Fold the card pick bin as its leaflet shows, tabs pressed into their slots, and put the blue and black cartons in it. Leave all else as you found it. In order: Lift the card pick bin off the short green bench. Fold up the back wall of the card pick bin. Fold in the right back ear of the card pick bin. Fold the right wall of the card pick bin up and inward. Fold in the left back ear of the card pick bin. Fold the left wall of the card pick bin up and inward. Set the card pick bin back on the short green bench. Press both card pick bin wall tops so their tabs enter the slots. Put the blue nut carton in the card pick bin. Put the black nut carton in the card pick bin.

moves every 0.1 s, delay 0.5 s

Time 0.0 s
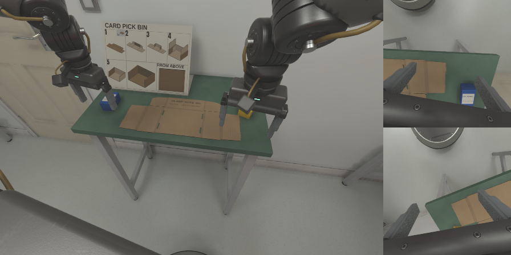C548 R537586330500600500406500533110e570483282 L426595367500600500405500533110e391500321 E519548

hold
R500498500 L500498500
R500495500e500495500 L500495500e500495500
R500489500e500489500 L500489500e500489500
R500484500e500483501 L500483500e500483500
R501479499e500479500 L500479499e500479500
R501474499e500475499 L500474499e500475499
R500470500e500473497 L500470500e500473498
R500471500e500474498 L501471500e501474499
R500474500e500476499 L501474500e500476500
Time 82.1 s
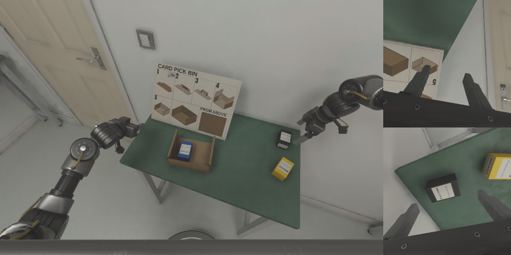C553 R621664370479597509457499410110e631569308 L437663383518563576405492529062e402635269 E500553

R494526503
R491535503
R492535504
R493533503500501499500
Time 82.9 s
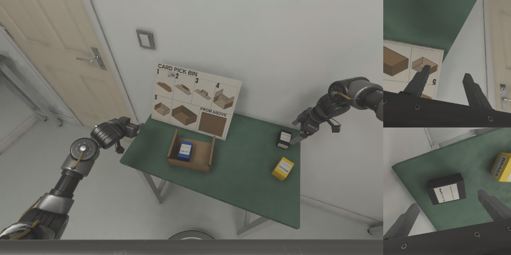C553 R619675372479597509458500409110e625576311 L437664382518563576405492529062e402635269 E500553

R499507501
hold
R500500499500500500460
R500499500500500500460
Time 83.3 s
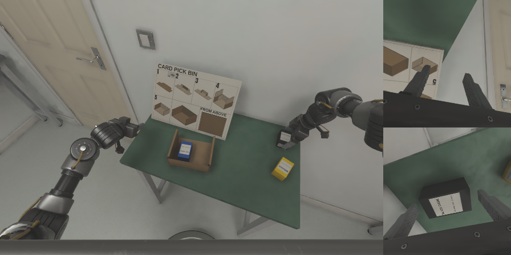C553 R617685373480598509457500410110e616585315 L437663383518563576405492529062e402635269 E500553

R500500500500500500460
hold
hold
R500499500500500500460
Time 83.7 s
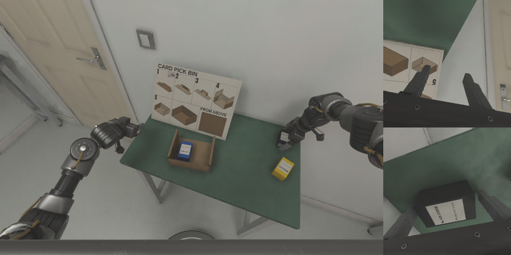C553 R616688373480598509457500410110e614586315 L437663383518563576405492529062e402635269 E500553

R500499500500500500460
R500499500500500500490
R500499500500500500490
R500499500500500500490
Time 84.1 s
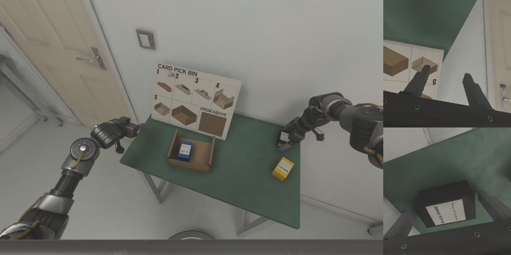C553 R616688373480598509457500410098e614586315 L437663383518563576405492529062e402635269 E500553

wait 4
R500491500
R500480500
R500464500
R500453499e531466491
R500447499e530462491
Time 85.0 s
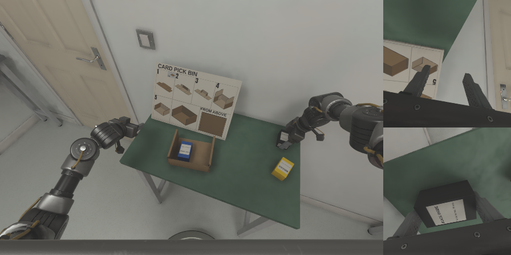C553 R616688373480598509457500410085e614586315 L437663383518563576405492529062e402635269 E500553

R499451499e522466493
R499467499
hold
R500497500
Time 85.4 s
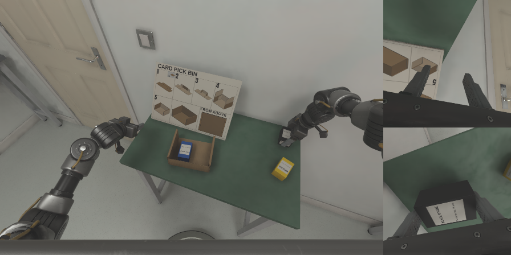C553 R616677373481598510457500410085e622578312 L437663382518563576405492529062e402635269 E500553

hold
hold
R485498496500499500500
R469498493500498500500
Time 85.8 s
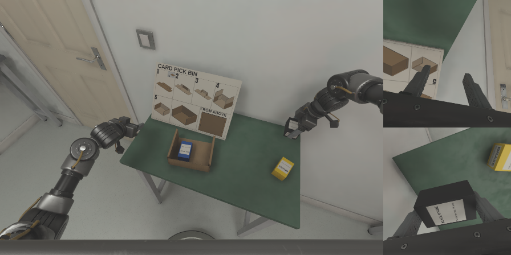C553 R616664373480598509457500410085e629569311 L437663383518563576405492529062e402635269 E500553

R455498490500497500500
R452498490500497501500
R448498489500497501500
R447499489500496501500
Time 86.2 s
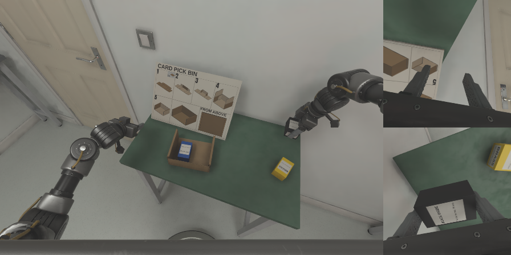C553 R613664372480598509458500409085e628569310 L437663382518563576405492529062e402635269 E500553

R444499488500496500500e488502510
R444499488500496500500
R442498488500497500500
R443498488500496500500
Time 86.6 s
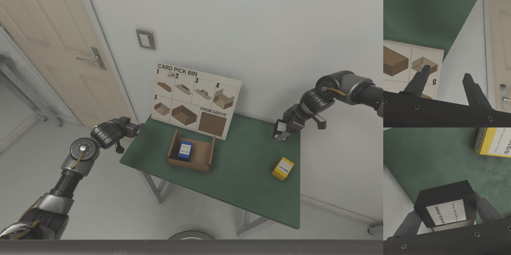C553 R598664369480598509461500408085e629570310 L437663383518563576405492529062e402635269 E500553

R442498488500496501500
R442499487500496501500
R442499487500496500500e469506517
R441499487500496500500e464504519
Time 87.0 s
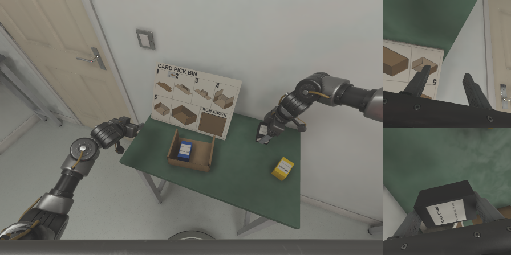C553 R574664364480598508466500406085e623571314 L437663382518563576405492529062e402635269 E500553

R440499488500496500500e462504518
R442499488500497500500e461506516
R442499487500496500500e458506515
R443500487500496500500e456506513
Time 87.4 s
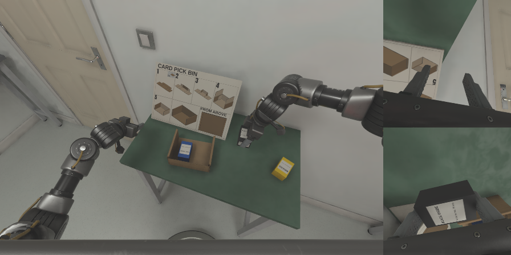C553 R551664360479598507471500404085e613575320 L437663383518563576405492529062e402635269 E500553

R447506488500497500500e456509510
R452514489500497500500e458513506
R469527493e470519500
R486537497e482523495
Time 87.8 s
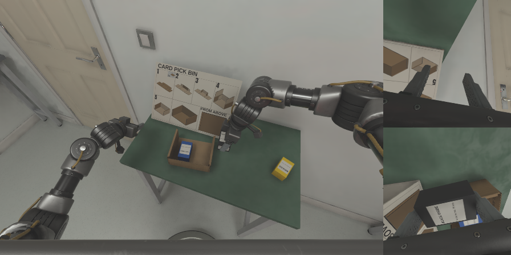C553 R529664355479598505475500403085e598576326 L437663382518563576405492529062e402635269 E500553

R499542499e491525492
R502539500e493523492
R502531500e494518493
R501523500e495513495
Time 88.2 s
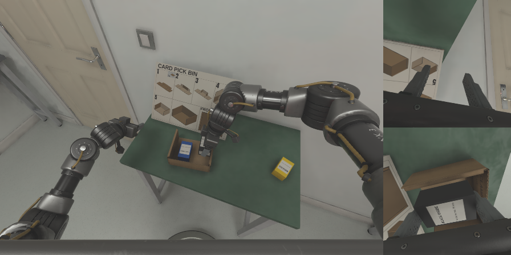C553 R514671352479598504479500402085e583581329 L438663383518563576405492529062e403635269 E500553

R500512500
R500505500500500500515
hold
hold
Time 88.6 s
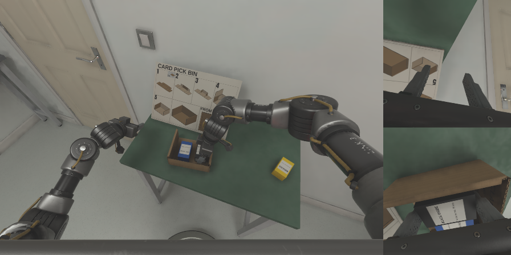C553 R513686352479598504479500402085e578590326 L437663382518563576405492529062e402635269 E500553

hold
hold
hold
R500484499
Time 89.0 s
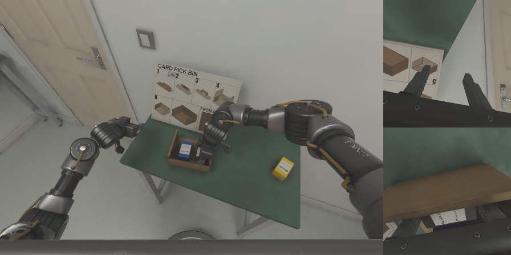C553 R514688352479598504479500402100e578592326 L437663383518563576405492529062e402635269 E500553

R500468500
R500454501
R502451500
R506448500e516469508
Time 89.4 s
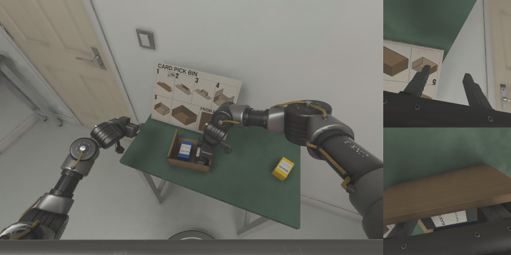C553 R514688352479598504479500402100e578592326 L437663383518563576405492529062e402635269 E500553

R514447500500501500500e521466507
R523449500e527466504
R531452500500501500500e533468500
R536456500499501500500e536471496
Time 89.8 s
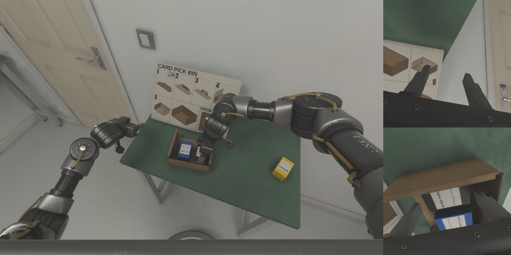C553 R514671352478598505479500402100e582584328 L437663383518563576405492529062e402635269 E500553

R540460500499502500500e537474493
R543469500499502500500e539472490
R546479500499502500500e540472487
R546489500500502500500e539481484
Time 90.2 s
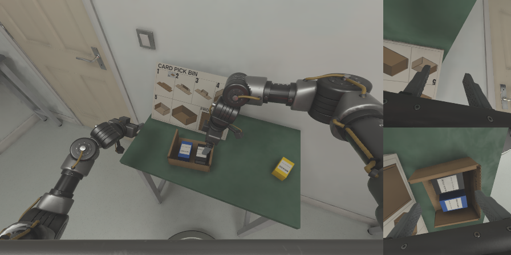C553 R523652352479597506478501403100e592572330 L438663383518563576405492529062e403635269 E500553

R543495500e535489483
R528500499e521497489
R512500500e509498495
Re500501500
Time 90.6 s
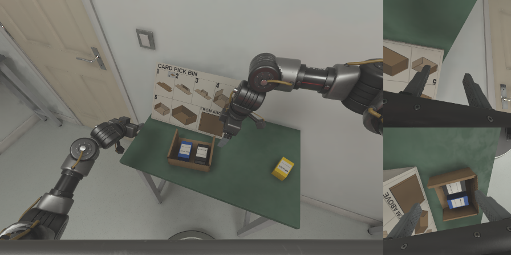C553 R539641352479597506475500403100e607561326 L437663383518563576405492529062e403635269 E500553

hold
hold
hold
hold
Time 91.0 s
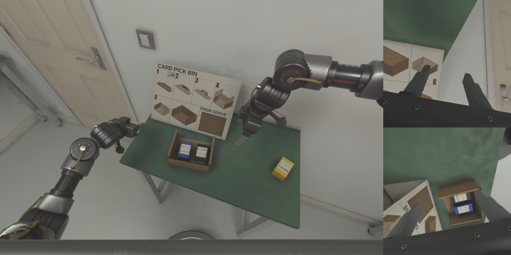C553 R548640352478597506474500403100e615559322 L437663383518563576405492529062e402635269 E500553

hold
hold
hold
hold
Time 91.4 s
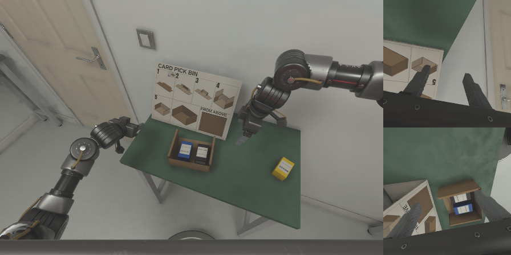C553 R548640352479598506474500403100e616559322 L438663383518563576405492529062e403635269 E500553

hold
hold
hold
hold
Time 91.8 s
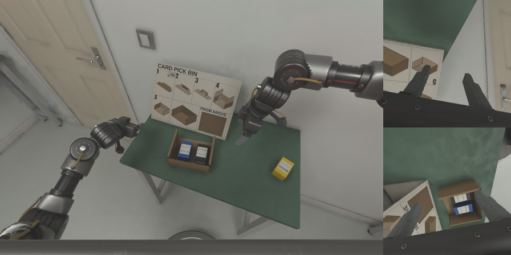C553 R548640352479598506474500403100e616559322 L437663383518563576405492529062e403635269 E500553

hold
hold
hold
hold
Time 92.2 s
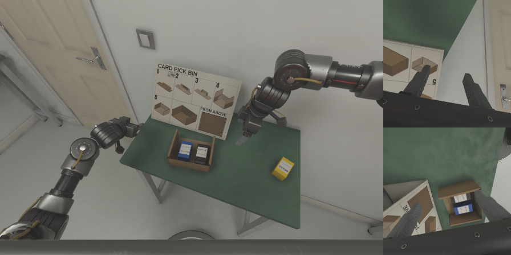C553 R548640352479598506474500403100e616559322 L437663383518563576405492529062e402635269 E500553

hold
hold
hold
hold
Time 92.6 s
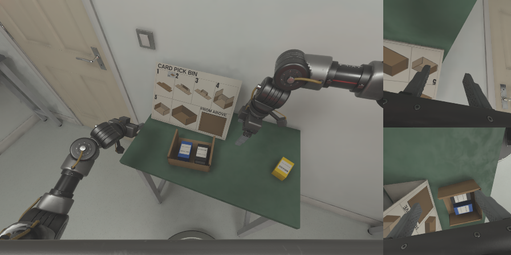C553 R548640352479598506474500403100e616559322 L437663383518563576405492529062e402635269 E500553

done
